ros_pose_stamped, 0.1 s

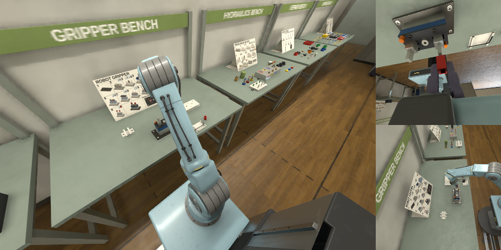R 550 -130 177, -31 0 -95, -1 -100 0, 15. Base. Camera 3 135 667, 54 -42 -73, -62 -78 0
pose: {position: {x: 0.5496, y: -0.1302, z: 0.1775}, orientation: {x: 0.988, y: -0.004, z: -0.156, w: 0.001}}
gripper: {position: 0.0146}
base: {forward: 0.0000, left: 0.0000, turn_left: 0.000}

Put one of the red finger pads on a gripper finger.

pose: {position: {x: 0.5496, y: -0.1302, z: 0.1755}, orientation: {x: 0.988, y: -0.004, z: -0.156, w: 0.001}}
gripper: {position: 0.0000}
